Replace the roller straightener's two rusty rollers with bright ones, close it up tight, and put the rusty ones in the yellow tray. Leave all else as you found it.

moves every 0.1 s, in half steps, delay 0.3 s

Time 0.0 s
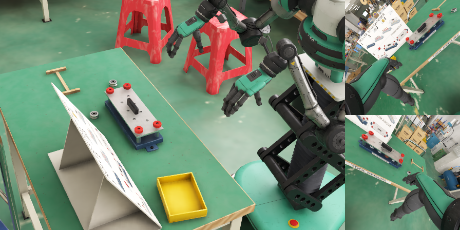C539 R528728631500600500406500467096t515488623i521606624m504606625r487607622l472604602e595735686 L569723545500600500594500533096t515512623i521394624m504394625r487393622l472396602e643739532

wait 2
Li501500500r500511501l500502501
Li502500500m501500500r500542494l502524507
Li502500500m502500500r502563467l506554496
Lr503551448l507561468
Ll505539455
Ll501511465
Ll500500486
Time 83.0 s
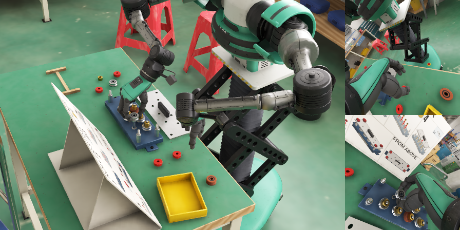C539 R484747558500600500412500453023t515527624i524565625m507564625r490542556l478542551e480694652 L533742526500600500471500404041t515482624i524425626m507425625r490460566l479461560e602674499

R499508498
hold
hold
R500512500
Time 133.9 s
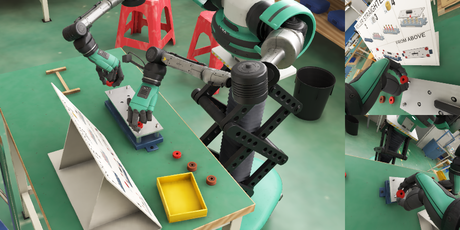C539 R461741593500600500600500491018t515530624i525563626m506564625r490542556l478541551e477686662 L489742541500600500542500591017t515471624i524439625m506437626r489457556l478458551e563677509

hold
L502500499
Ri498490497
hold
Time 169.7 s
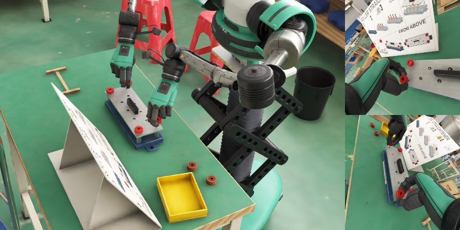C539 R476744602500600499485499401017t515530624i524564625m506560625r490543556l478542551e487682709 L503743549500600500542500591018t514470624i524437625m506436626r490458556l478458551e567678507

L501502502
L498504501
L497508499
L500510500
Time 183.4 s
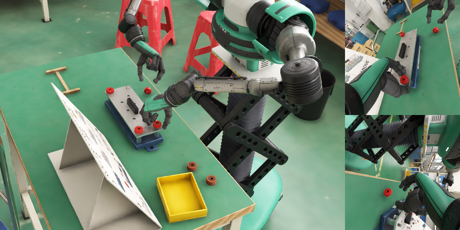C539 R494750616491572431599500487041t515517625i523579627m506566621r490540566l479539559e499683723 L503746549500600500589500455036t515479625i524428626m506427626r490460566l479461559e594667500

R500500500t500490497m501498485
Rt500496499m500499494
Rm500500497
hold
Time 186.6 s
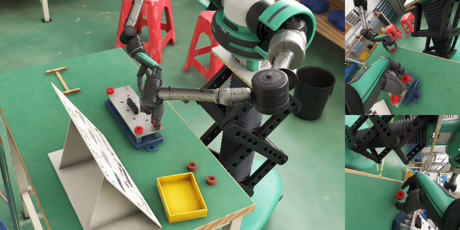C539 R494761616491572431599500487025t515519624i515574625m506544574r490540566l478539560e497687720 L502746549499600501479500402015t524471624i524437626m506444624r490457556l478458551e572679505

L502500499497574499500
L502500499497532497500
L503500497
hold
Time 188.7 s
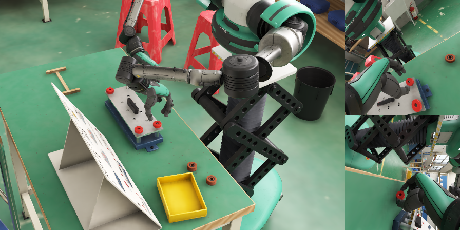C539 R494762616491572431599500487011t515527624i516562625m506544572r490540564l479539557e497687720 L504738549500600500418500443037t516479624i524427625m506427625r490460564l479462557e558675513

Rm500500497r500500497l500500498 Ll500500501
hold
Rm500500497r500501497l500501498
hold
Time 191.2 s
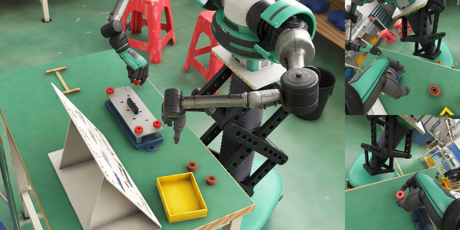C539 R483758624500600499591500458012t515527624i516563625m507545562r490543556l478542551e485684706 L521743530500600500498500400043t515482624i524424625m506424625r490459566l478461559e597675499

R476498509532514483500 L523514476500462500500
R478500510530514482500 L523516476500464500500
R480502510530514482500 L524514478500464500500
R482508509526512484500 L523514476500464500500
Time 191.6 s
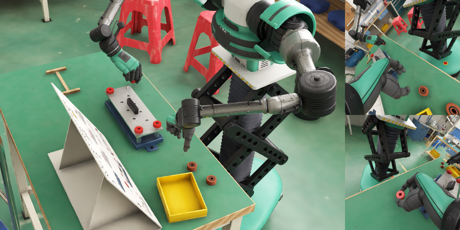C539 R478758627513597522586500448012t515527624i516563625m507545562r490543556l478542551e481684697 L526746525500600500525500403043t515482624i524424625m506424625r490459566l478461559e608677499

R484510508520510486500 L520516475500464500500
R491514505512506491500 L514520482498464501500
R498516501 L509518490498466501500
L506510498501480502500
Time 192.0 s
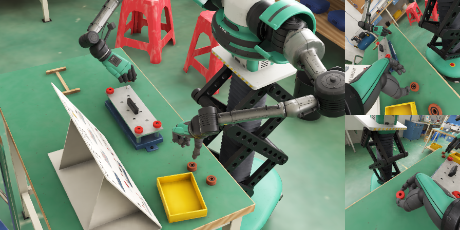C539 R475759630528589537581500441012t515527624i516563625m507545562r490543556l478542551e479686689 L530749520500600500550500414043t515482624i524424625m506424625r490459566l478461559e619677501

R500504500 L503504501501492502500
hold
L500500500
hold
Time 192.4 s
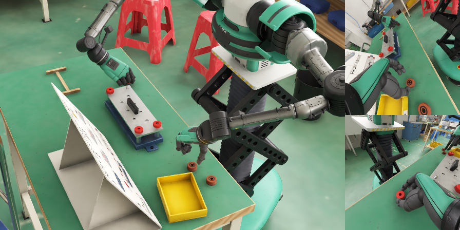C539 R474761630529588539580500440012t515527624i516563625m507545562r490543556l478542551e479688688 L532752518500600500564500423043t515482624i524424625m506424625r490459566l478461559e624678502

hold
Rt501507499i500495499
Rt500502500i500498500
Rt500499500i500501500
Rt500498500
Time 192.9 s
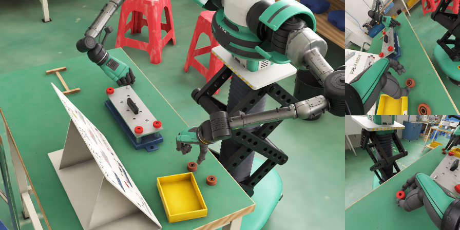C539 R474761630529588538580500440012t515527624i516563625m507545562r490543556l478542551e479688688 L532752518500600500564500423043t515482624i524424625m506424625r490459566l478461559e624678502

Rt500498500i500501500
Rt500498500i500502500
Rt500495500i500507500m500500502r500499501l500499501
Rt500492500i500511500r500499502
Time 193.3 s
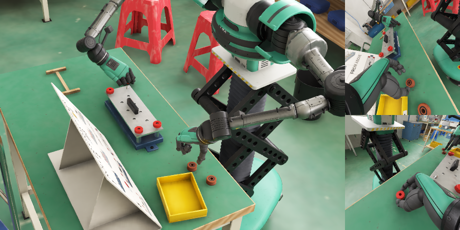C539 R474761630529588538580500440015t515525624i516564625m507545562r490543556l478542551e479688688 L532752518500600500564500423043t515482624i524424625m506424625r490459566l478461559e624678502

R500492500t500494500m500498507r500498506l501498505
R500482500m500498508r500499504l501499503
R500474500m500499508r500497504l501499506
R498472501500502500500r500498503
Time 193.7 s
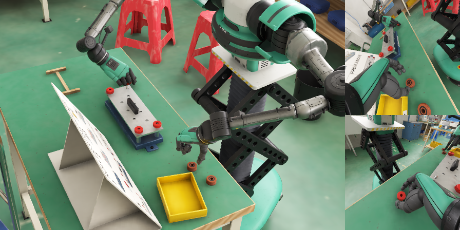C539 R474761630529588539580500440026t515518624i515574626m507544565r490542558l478541553e479688688 L532752518500600500564500423043t515482624i524424625m506424625r490459566l478461559e624678502

R499478503492510507500m500501503r500499503l500499504e505480530
R502486506484518515500r500500502l500500502
R503488507479522519500r500500502
R502488506479524519500r500501501
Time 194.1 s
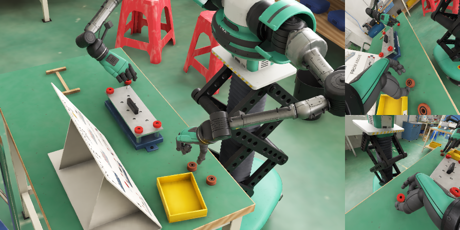C539 R474756630528589536578500438027t515517624i515576626m507543573r490539563l479539558e479685691 L532752518500600500564500423043t515482624i524424625m506424625r490459566l478461559e624678502

R503490503481524518500r500501501
R505490502482524520500r500501501
R503490503483524522500
R504490505483524522500
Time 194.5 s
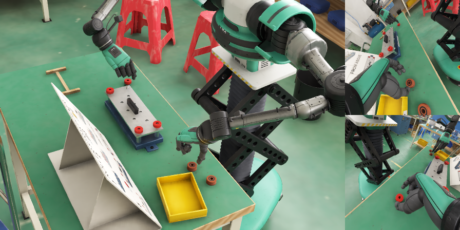C539 R474754630520596518566500425028t515517624i515576626m507544574r490540565l478539559e485682705 L532752518499600500564500423043t515482624i524424625m506424625r490459566l478461559e624678502

R504490505485524523500
R503492503486522520500
R503494501490512512500
R502498499
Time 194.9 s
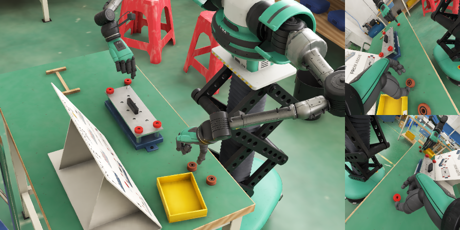C539 R475752630506600504552501415028t515517624i515576626m507544574r490540566l478539560e493680718 L532752518500600500564500423043t515482624i524424625m506424625r490459566l478461559e624678502

hold
hold
hold
hold
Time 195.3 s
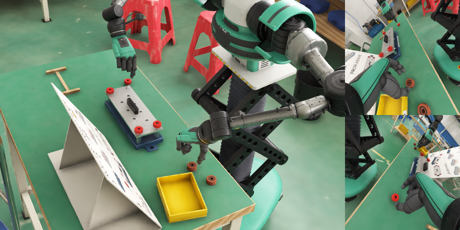C539 R475751630500600500547500412028t515517624i515576626m507544574r490540566l478539560e497680721 L532752518500600500564500423043t515482624i524424625m506424625r490459566l478461559e624678502

Rt500499500i500502500m500500501
Rt500493501i501509501m499501511
Rt500483501i504518501m498514534
Rt500475499i505525499m499543547
Rt500478498i506518499m501557537
Ri505511498m502541516
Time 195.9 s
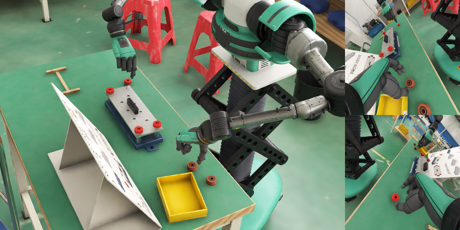C539 R475751630500600500547500412034t515513625i516582626m506544582r490540566l478539560e497680721 L532752518500600500564500423043t515482624i524424625m506424625r490459566l478461559e624678502

Rm501525502
hold
hold
hold
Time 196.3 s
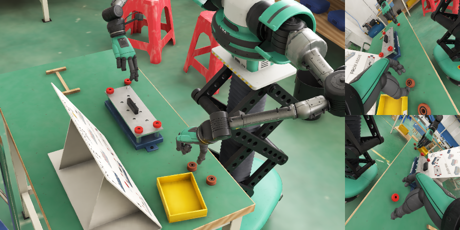C539 R475751630500600500547500412096t515489623i523604625m506598626r490540566l478539560e497680721 L532752518500600500564500423043t515482624i524424625m506424625r490459566l478461559e624678502

R497520499t500509501i500493501m500496499
R496540495t500514501i500487501m500490499
R499546496t500515501i500487501m500489500
R501538497t500512500i500489500m500487500
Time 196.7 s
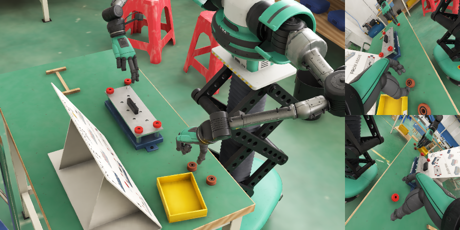C539 R475751630500600500547500412096t515489623i524605624m506606626r490540566l478539560e496680721 L532752518500600500564500423043t515482624i524424625m506424625r490459566l478461559e624678502

R500524500t500513500i500489500m500488500
Rt500513500i500490500m500488500
Rt500512500i500489500m500488500
Rt500503500i500494500m500488500
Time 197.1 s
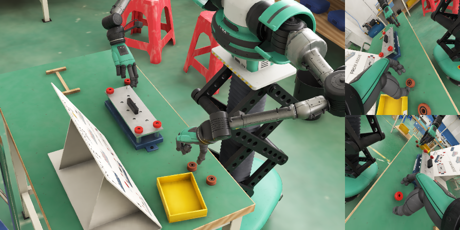C539 R474760629501600500547500412069t515506624i524589626m506591625r490540566l478539560e494682718 L532752518500600500564500423043t515482624i524424625m506424625r490459566l478461559e624678502

R500500500t500502500i500495500m500495500
Rt500498500i500499500m501500500
Rt500504499i500496499m500499499r500500499l500500499
Rt500502500i500496500m500497500r500500501l501500500
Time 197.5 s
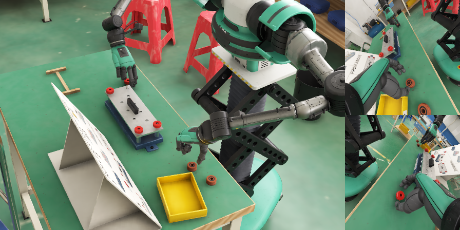C539 R474761630500600500547500412044t515517625i524577626m506576625r490540566l478539560e494682718 L532752518500600500564500423043t515482624i524424625m506424625r490459566l478461559e624678502

R500500500t500504500i500495500m500495500
R497500499500502500500t500504500i500496500r500500501
Rt500504500i500494500m500495500
Rt500504500i500495500m500495500
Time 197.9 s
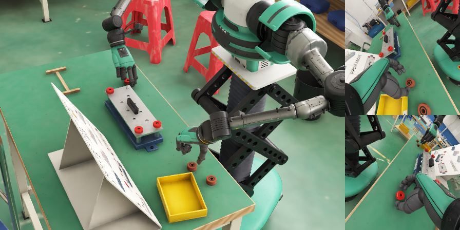C539 R474761630500600500547500412039t515520624i524573625m506574625r490540566l479539559e494682718 L532752518500600500564500423043t515482624i524424625m506424625r490459566l478461559e624678502

R500500500t500504500i500495500
Rt500504500i500494500m500495500
R500500500500498500500t500504500i500495500m500495500
Rt500504500i500494500
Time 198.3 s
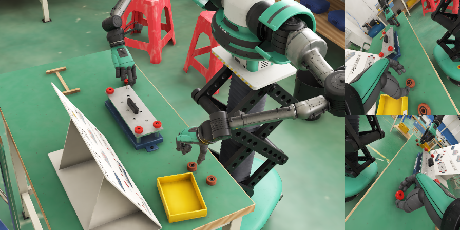C539 R474761629500600500547500412029t515524624i524567626m506568625r490540566l479539559e494682718 L532752518500600500564500423043t515482624i524424625m506424625r490459566l478461559e624678502

R500502500t500499500i500500499m500495500
Rm500495500
Rm500498500
R500498500500498500500t501511498i499494499m500499499r500500499l500500499
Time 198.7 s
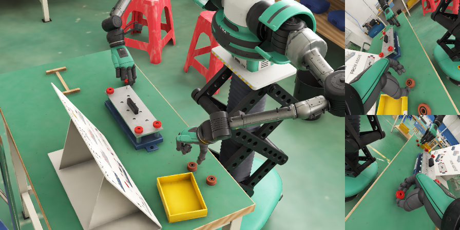C539 R474761629500600500547500412022t515526625i524563626m506563625r490540566l479539559e494682718 L532752518500600500564500423043t515482624i524424625m506424625r490459566l478461559e624678502

R500480500500486500500t501518496i499491499m500497498r500500497l500500497
R502462499500472500500t501512497i499493499m500498498e489488489
R500454496501464502500t501512497i499492498m500496498r500500497
R501452491500462500500t501513497i498491497m499494498r500500497l500500498
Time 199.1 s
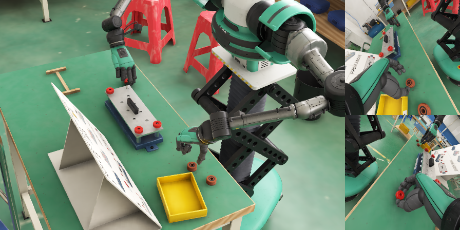C539 R474761629500600500549500413020t515527624i524562625m506562625r490540566l479540559e494682718 L532752518500600500564500423043t515482624i524424625m506424625r490459566l478461559e624678502

R501452487500462500500t502514497i498490497r500500497l501500498
R502450482502462499500t502515496m500494498r500500497l501501498
R504452473502462499500t502514496m500495498r500500497l500501498
R505456462500462500500t502515496l500500498
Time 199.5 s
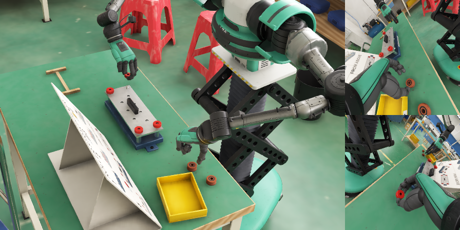C539 R474751628500600499570500428019t515528624i524562626m506562625r490540562l479540556e490680714 L532752518500600500564500423043t515482624i524424625m506424625r490459566l478461559e624678502

R503462452500462500500t501514496r500501497l500500498e463488437
R503470445502462499500l500501498
R503482441502462499500
R505490436500464500500
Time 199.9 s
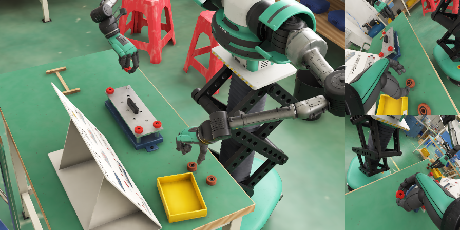C539 R475741622500600500587500451019t515528624i524562626m506561625r491540559l479540553e483678703 L532752518500600500564500423043t515482624i524424625m506424625r490459566l478461559e624678502

R507496435500464500500r499501499l500501499
R507502440500464500500
R504514460500476500500
R500524483500490500500r500502499
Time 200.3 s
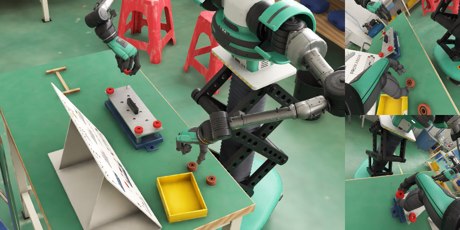C539 R476738609500600500597500477019t515528624i524562626m506561625r491541557l478541552e477679685 L532752518500600500564500423043t515482624i524424625m506424625r490459566l478461559e624678502

R499520498
R498508501499500503500e499496498
hold
hold
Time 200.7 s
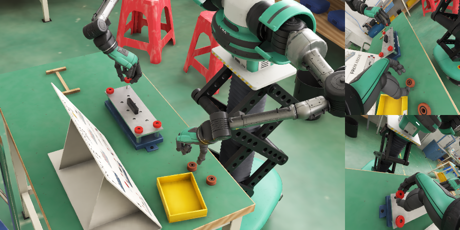C539 R476741601501600501600499491019t514528624i524562626m506561625r490543556l478542551e476681677 L532752518500600500564500423043t515482624i524424625m506424625r490459566l478461559e624678502

hold
hold
R500500500
R499502498
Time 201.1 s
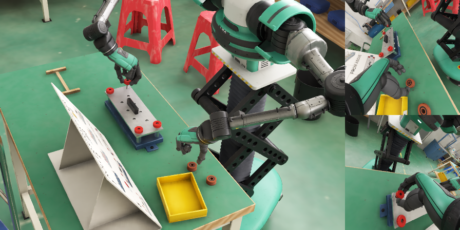C539 R476742601500600500600500491019t514528624i524562626m506561625r490543555l478542551e476680677 L532752518500600500564500423043t515482624i524424625m506424625r490459566l478461559e624678502

R499504496
R499504496
hold
hold
Ri499489496m500496498
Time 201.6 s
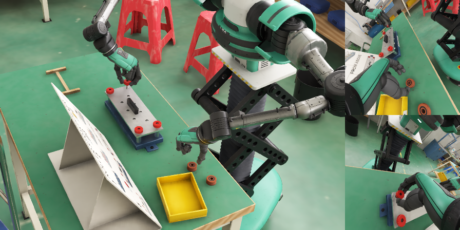C539 R476743601500600500600500491019t514528624i524562626m506561625r490543555l478542551e476680676 L532752518500600500564500423043t515482624i524424625m506424625r490459566l478461559e624678502

hold
R500500500
hold
L500504500
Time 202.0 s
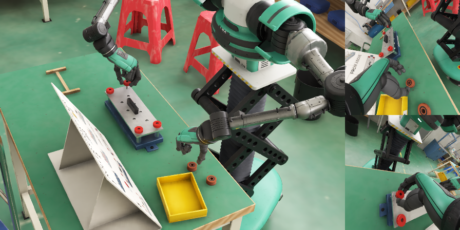C539 R476743601500600500600500491019t514528624i524561626m506561625r490543555l478542551e476680676 L532752518500600500564500423043t515482624i524424625m506424625r490459566l478461559e624678502

R502500499 L499522498
R504504499 L500542496
R502506499t503515497m500496499 L500548496
R500508500 L500542496
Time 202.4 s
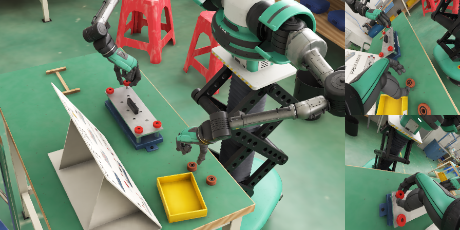C539 R476743601500600500600500491019t514527624i525561625m506561625r490543555l478542551e476680676 L532753518499600500564500423043t515482624i524424625m506424625r490459566l478461559e623678502

R500510500 L499522498
R502510499500508500500
R502506499500546500500 L500502500
R499502498500586500500t504517495e512496575
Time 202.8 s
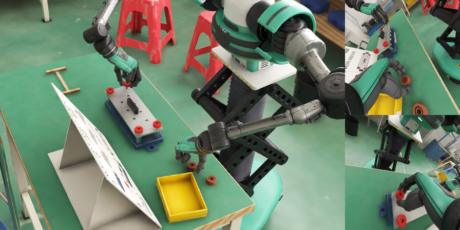C539 R476744600500600500600500491019t514527625i525561625m506561625r490543555l478542551e476681676 L531762517500600500564500423043t515483624i524424625m506424625r490459566l478461559e620680502

R500502500499606498500t504519494i497490496m500496498 Li500499500
R500502500497612499500t505521493i497489496m500495498e526486595
R500502500497608499500t505522493i497488496
R500502500500602500500
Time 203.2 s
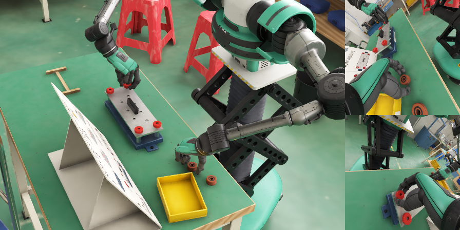C539 R476745600499600501588501452019t514527625i525560625m506561625r490543555l478542551e478681688 L531762517500600500564500423044t515483624i524424625m506424625r490459566l478461559e620680501

R501502502500592500500t504521494
R503502501498584501500
R503500501497576499500
R504500499497552499500
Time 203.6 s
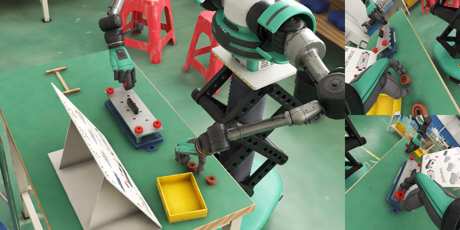C539 R475745600500600501530501405018t514527624i523561625m507560625r490543555l478542551e483677702 L531762517500600500564500423044t515483624i524424625m506424625r490459566l478461559e620680501

R504502499 Li500498500
hold
Rt506521494
hold
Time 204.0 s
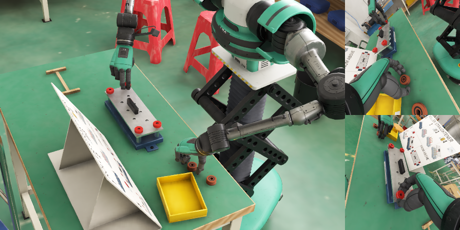C539 R475745600500600500485500401018t513527624i523561625m507561625r490543555l478542551e485676706 L531762517500600500564500423044t515483624i524424625m506424625r490459566l478461559e620680501

Lt499499501
hold
R504500499 Li500500501
R504496499 Li500501500
R504494499t507521493m499494497
R504494499
R504494499500502500500 Lt498499499
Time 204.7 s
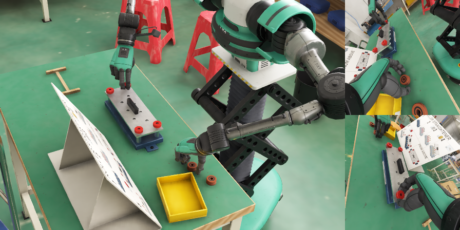C539 R475745600500600500485500401019t513527624i523561625m507561625r490543555l478542551e485676706 L531762517500600500564500423045t515483625i524422626m506424625r490459566l478461559e620680501

R504494500
R504494500500500500500
hold
Rt506520494i498486494
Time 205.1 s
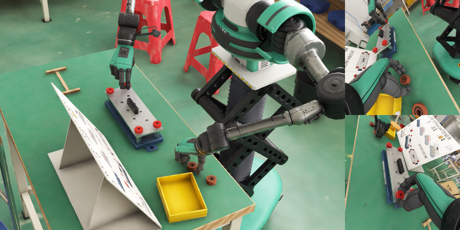C539 R475745601500600500484500401019t515528624i523561626m506561625r490543555l478542551e485676706 L531762517500600500564500423044t515483625i524424625m506424625r490459566l478461559e620680502

R504494499 L502502499500500500500
hold
Rt504517495i498488496m500494498
R504496499t502507498i499495498m500498499
R504500499t500499500i500501500m500501500
Ri500501500m500501500
R502500499t501499500i500502500m500502500 Li500501500
Rt501498500i500502500m500502500
R501500497t501496500i500505500m500505500
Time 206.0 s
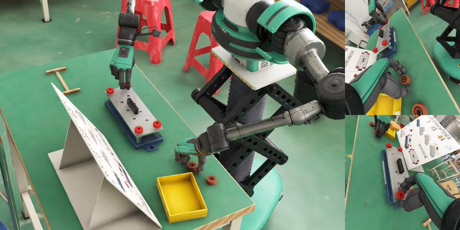C539 R475745601500600500484500401021t514526624i523563625m506562625r490543555l478542551e485676706 L531762517500600500564500423044t515483624i524423625m506424625r490459566l478461559e620680501

R511502485500496500500t500494500i500508500m500508500r500499502l500499501 Lm500500501
R522506468500494500500t500497500r500498506l501498505
R518504459500494500500r500496506l501497505 Lt500500501i500501501
R505500457m501502500r500499506l501498505 Lt501500500i500500501
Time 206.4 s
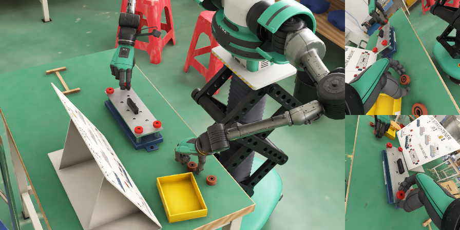C539 R476745600500600500485500401028t515523624i523567625m506566625r490543556l478542551e485677705 L531762517500600500564500423044t514482624i524424625m506424625r490459566l478461559e620680501

R486498465t500504499r500500504l500500503 Li500499500
R469500475t499505499r500501503l500500503 Lt501501500
R459500494t497505499r500500502
R458500514t494503500r500500502
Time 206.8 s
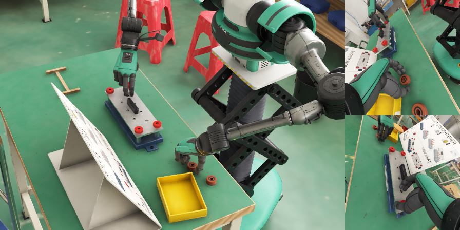C539 R479746592500600500488500401040t517518625i523572625m506572625r490540563l479539557e481677697 L531762517500600500564500423043t514482624i524424626m506424626r490459566l478461559e620680501

R472502532t492499501l500500501
R491506544t493494501
R515506539t496491501
R533502526t500489501
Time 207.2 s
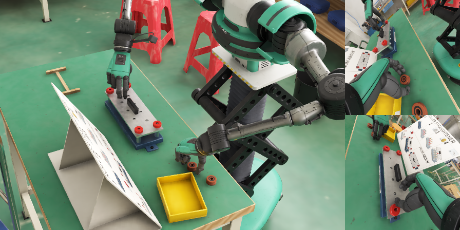C539 R472746591500600500488500401028t517529623i523572625m507573625r490540566l479539559e481677698 L531762517499600500564501423044t515482624i524423625m506423626r490459566l478461559e620680501

R543500501t503490501 L502502499m500499500
R545500478t507494501
R526498462t510500501
R498498456t509507501
